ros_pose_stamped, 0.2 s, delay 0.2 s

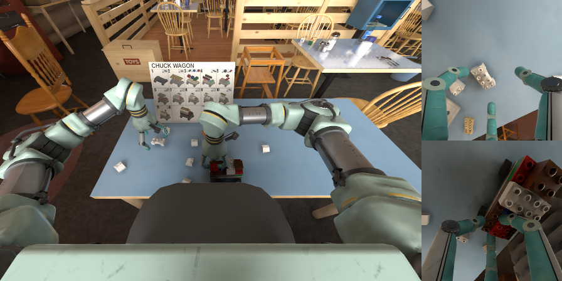R 380 -11 781, -6 0 -100, -100 0 6, 29, tips 0 -21 145, 21 10 146, -21 10 146. L 509 266 784, 0 0 -100, -99 16 0, 92, tips 0 54 146, 46 -27 147, -47 -27 147. Base. Head 0 52. Camera 102 2 1286, 62 0 -79, 0 -100 0
right_pose: {position: {x: 0.3799, y: -0.0115, z: 0.7814}, orientation: {x: 0.708, y: -0.705, z: -0.019, w: 0.021}}
right_gripper: {position: 0.0292}
right_thumb: {thumb_x: 0.0000, thumb_y: -0.0215, thumb_z: 0.1451}
right_index: {index_x: 0.0209, index_y: 0.0104, index_z: 0.1457}
right_middle: {middle_x: -0.0206, middle_y: 0.0104, middle_z: 0.1458}
left_pose: {position: {x: 0.5091, y: 0.2662, z: 0.7835}, orientation: {x: 0.647, y: -0.762, z: 0.001, w: 0.002}}
left_gripper: {position: 0.0920}
left_thumb: {thumb_x: 0.0000, thumb_y: 0.0541, thumb_z: 0.1464}
left_index: {index_x: 0.0464, index_y: -0.0271, index_z: 0.1468}
left_middle: {middle_x: -0.0468, middle_y: -0.0273, middle_z: 0.1468}
base: {forward: 0.0000, left: 0.0000, turn_left: 0.000}
head: {pan: -0.001, tilt: 0.901}

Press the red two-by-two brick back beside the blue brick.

right_pose: {position: {x: 0.3798, y: -0.0117, z: 0.7802}, orientation: {x: 0.709, y: -0.705, z: -0.026, w: 0.015}}
right_gripper: {position: 0.0144}
right_thumb: {thumb_x: 0.0000, thumb_y: -0.0210, thumb_z: 0.1450}
right_index: {index_x: 0.0169, index_y: 0.0095, index_z: 0.1446}
right_middle: {middle_x: -0.0166, middle_y: 0.0102, middle_z: 0.1447}
left_pose: {position: {x: 0.5092, y: 0.2660, z: 0.7836}, orientation: {x: 0.647, y: -0.762, z: 0.000, w: 0.001}}
left_gripper: {position: 0.0924}
left_thumb: {thumb_x: 0.0000, thumb_y: 0.0539, thumb_z: 0.1464}
left_index: {index_x: 0.0467, index_y: -0.0272, index_z: 0.1468}
left_middle: {middle_x: -0.0472, middle_y: -0.0274, middle_z: 0.1468}
head: {pan: 0.002, tilt: 0.900}
